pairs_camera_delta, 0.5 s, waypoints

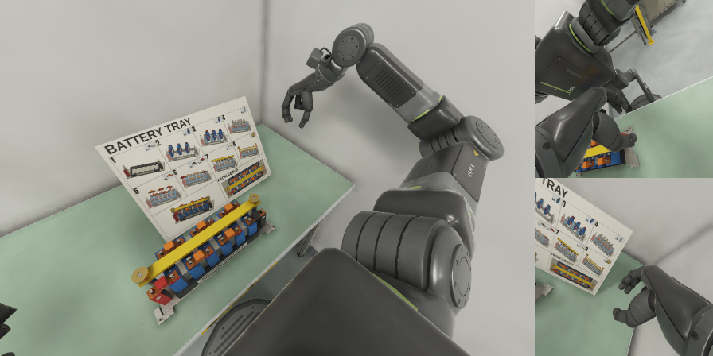R 85 -175 550, -8 79 61, -67 -50 55, 36, tips 15 21 124, 24 73 125, 7 72 125, -10 40 66, -21 39 60. L -338 199 213, -4 67 74, -78 -48 39, 50, tips 15 -14 124, 24 -79 125, 6 -80 125, -10 -40 66, -21 -39 59. Base. Head -42 45. Camera 529, 4 -67 -74

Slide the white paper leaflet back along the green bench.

done
